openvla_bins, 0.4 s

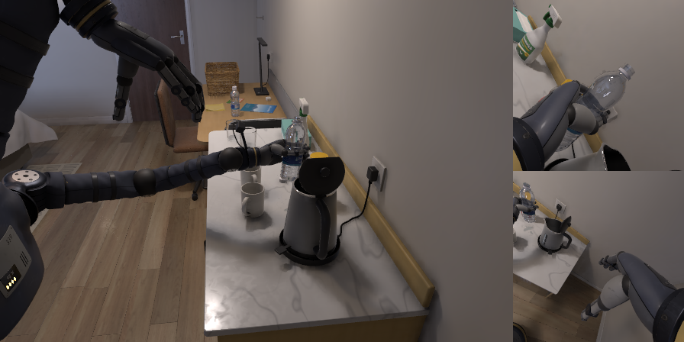R -152 -91 531, 0 88 48, 99 -5 10, 96, tips 15 -12 123, 21 106 124, 4 106 125, -13 107 122, -28 104 102. L 143 -57 1044, 92 19 -35, -40 44 -80, 11, tips 21 -37 121, 20 -70 124, 3 -57 128, -12 -59 120, -28 -69 109. Camera 697, 0 -88 -48

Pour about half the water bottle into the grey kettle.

128 128 128 128 128 128 255 128 128 128 128 128 128 128 128 128 128 128 128 128 128 128 128 128 128 128 128 128 0 128 128 128 128 128 128 128 128 128 128 128 128 128 128 128
